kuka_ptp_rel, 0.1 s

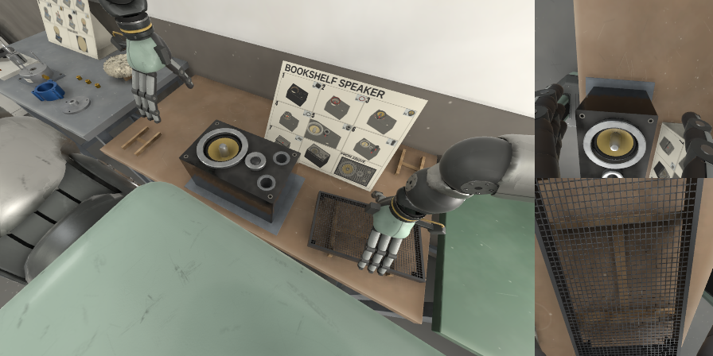R joints 115 28 -121 130 -62 4 -6, 390 -121 71, 1 0 -100, -97 -23 -1, 126, tips 0 -102 125, 23 100 130, 0 103 129, -23 102 129. L joints 8 132 -10 117 -69 37 -59, 362 494 263, -1 0 -100, 100 6 -1, 126, tips 0 76 145, 23 -74 147, 0 -74 147, -23 -74 146. Torso joints 658. Base. Camera 112 37 589, 45 27 -85, 52 -85 0

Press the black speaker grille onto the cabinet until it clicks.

; hold
